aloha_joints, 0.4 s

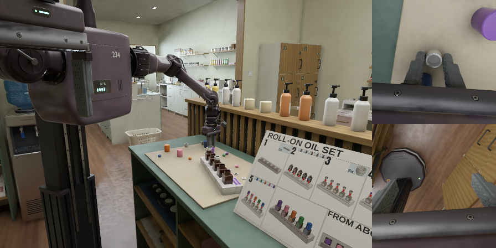R joints -5 131 15 106 -84 42 115, 403 -399 427, 0 0 -100, 0 -100 0, 110. L joints 82 95 -125 67 -48 16 -135, 226 692 33, 0 0 -100, -40 -92 0, 27. Torso joints 860. Base. Camera 666 -571 478, -42 88 -23, 90 43 -1
[1.423, 1.659, -2.188, 1.178, -0.845, 0.279, -2.361, 0.25, -0.088, 2.294, 0.258, 1.844, -1.468, 0.726, 2.014, 1.00, 0.860, 0.000, 0.000, 0.000]

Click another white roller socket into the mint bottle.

[1.424, 1.661, -2.186, 1.179, -0.848, 0.278, -2.362, 0.11, -0.087, 2.294, 0.258, 1.844, -1.468, 0.726, 2.014, 1.00, 0.860, 0.000, 0.000, 0.000]
